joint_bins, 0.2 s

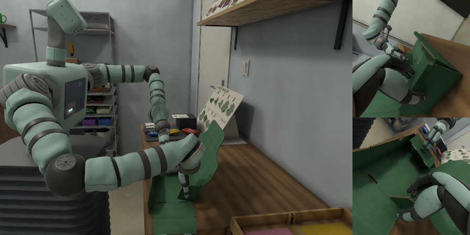R joints 48 52 -34 84 121 -89 -43, 523 -222 853, 10 1 -99, -6 100 0, 40, tips 13 12 105, 18 64 105, 4 64 105. L joints 92 48 -104 110 18 -15 57, 463 -16 869, 33 -22 -92, -6 96 -25, 43, tips 13 -11 105, 18 -67 105, 4 -67 105. Torso joints 230. Camera 490 -896 1276, 0 96 -27, 100 1 2

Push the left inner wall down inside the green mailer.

128 128 128 128 128 128 128 101 128 130 128 128 126 128 128 126 128 128 128 128 128 128 128 128 125 128 128 128 128 128 128 128 128 128 128
